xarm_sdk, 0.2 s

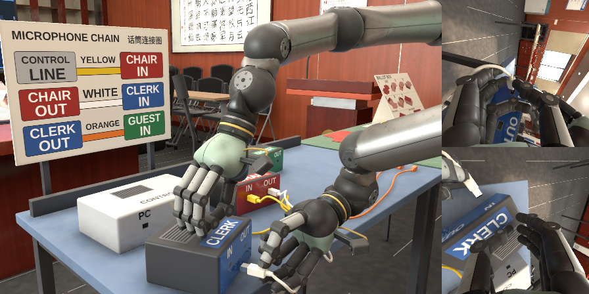R 792 -9 881, 45 22 -87, 78 38 50, 4, tips 0 -12 145, 23 10 147, 0 10 147, -23 10 147. L 701 47 831, 88 36 -30, 26 16 95, 7, tips 0 3 141, 23 -27 147, 0 -21 149, -23 19 112. Base. Camera 917 547 1135, -27 -94 -22, -96 28 0
right.set_servo_cartesian([792.0, -9.2, 880.6, 150.0, -0.2, 116.3])
right.set_gripper_position(30)
right.move_thumb(0.0, -12.2, 145.3)
right.move_index(23.0, 9.9, 146.8)
right.move_middle(0.0, 10.0, 146.8)
right.move_ring(-23.0, 9.9, 146.8)
left.set_servo_cartesian([701.3, 47.1, 831.2, 107.4, 2.9, 112.9])
left.set_gripper_position(46)
left.move_thumb(0.0, 3.4, 140.8)
left.move_index(23.0, -27.1, 146.6)
left.move_middle(0.0, -21.2, 148.6)
left.move_ring(-23.0, 19.3, 112.2)
base.move(0.0, 0.0, 0.0)

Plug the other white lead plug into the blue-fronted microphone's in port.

right.set_servo_cartesian([791.9, -8.5, 874.5, 150.0, -0.2, 116.3])
right.set_gripper_position(29)
right.move_thumb(0.0, -12.5, 144.9)
right.move_index(23.0, 10.2, 146.9)
right.move_middle(0.0, 10.2, 146.9)
right.move_ring(-23.0, 10.2, 146.9)
left.set_servo_cartesian([706.7, 43.6, 832.0, 108.5, 2.6, 113.5])
left.set_gripper_position(0)
left.move_thumb(0.0, -3.1, 137.4)
left.move_index(23.0, -26.6, 146.3)
left.move_middle(0.0, -8.0, 144.2)
left.move_ring(-23.0, 19.0, 111.9)
base.move(-0.2, 0.1, 0.0)
